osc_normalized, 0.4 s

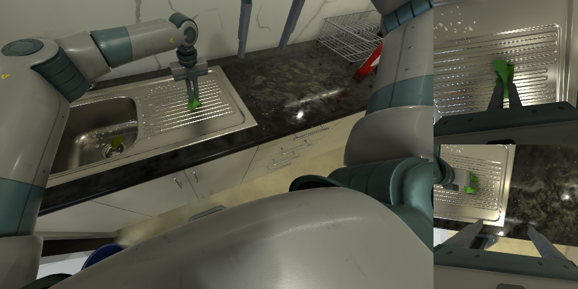R 515 -313 246, 0 0 -100, 0 -100 0, 128. L 637 -106 15, 0 0 -100, 1 -100 0, 12. Camera 120 -26 461, 49 -18 -85, -34 -94 0

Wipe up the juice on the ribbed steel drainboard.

[0.001, 0.006, 0.001, 0.000, 0.000, 0.000, -1.00, 0.003, 0.195, 0.001, 0.000, 0.000, 0.000, 0.91]
